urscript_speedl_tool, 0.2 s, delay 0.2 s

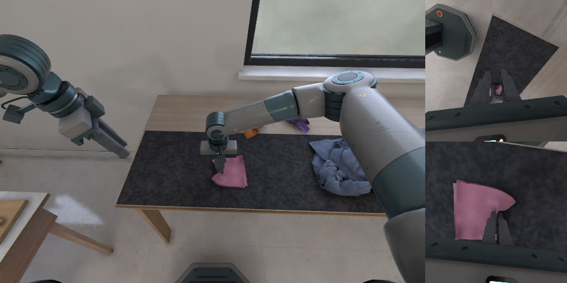R 33 643 399, 7 100 0, -100 7 3, 4. L -249 381 306, 23 97 12, -48 0 88, 28. Base. Head 0 49. Camera 660, 0 75 66, 100 0 0

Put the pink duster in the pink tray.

speedl(in_tool([-0.004, 0.002, -0.068, -0.09, 0.00, 0.00]), a=5) # right
rq_move(246) # right
speedl(in_tool([0.000, 0.000, 0.000, 0.00, 0.00, 0.00]), a=5) # left
rq_move(200) # left
set_base([0.000, 0.000, 0.00])
set_head([0.00, 0.00])
